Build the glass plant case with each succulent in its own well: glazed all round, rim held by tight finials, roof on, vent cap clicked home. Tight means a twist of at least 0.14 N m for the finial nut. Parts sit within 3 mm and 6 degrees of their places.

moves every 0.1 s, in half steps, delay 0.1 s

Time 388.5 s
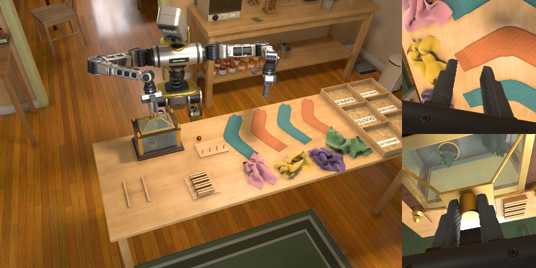C544 R447804599514592462594499534021e369749636 L598784622497595470505530595030e602759705

hold
R500502500500498498500
hold
hold
R500498500500500500500
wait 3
R500500500500500500525
hold
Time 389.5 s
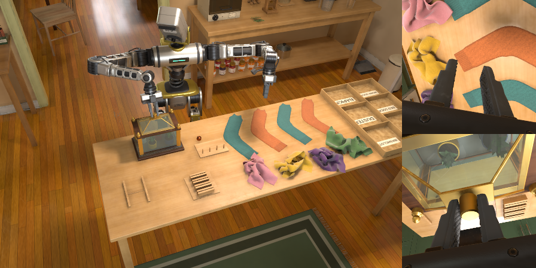C544 R447804599514591462594499535021e369749636 L598785622497595470505530595030e602759705

hold
hold
R500492500
R500470500
R511452502502500500500
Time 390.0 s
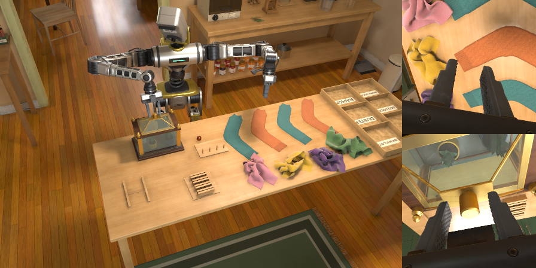C544 R447803599514591462594499535046e369749636 L598784622497595470505530595030e602759705

R537448509506500501500
R567460517513500503500
R592482521518500506500e598454449
R608502526520498508500
R614512527520498508500
